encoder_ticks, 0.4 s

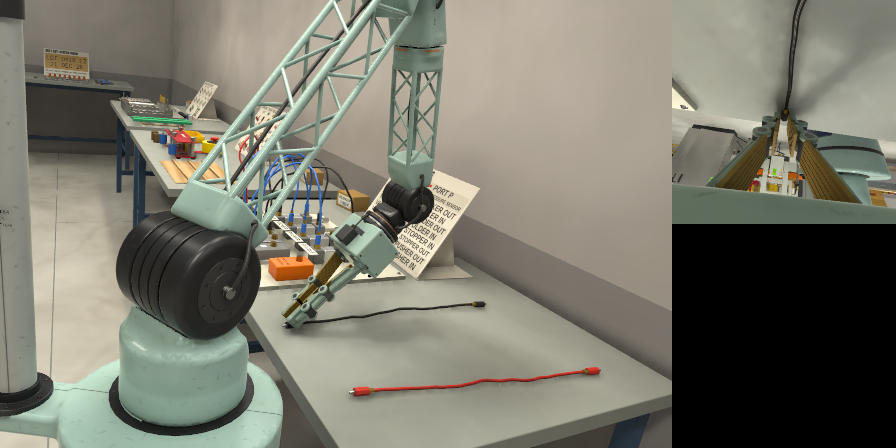R joints 36 38 131 21 54 5, 379 -130 32, -34 61 -72, -87 -49 0, 14. Torso joints 19. Base. Camera -617 -176 534, 96 -1 -29, 3 -99 13
2455,2484,3534,2289,2664,2110,14,19,0,0,2048

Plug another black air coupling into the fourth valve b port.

2454,2479,3533,2286,2671,2114,0,19,0,0,2048
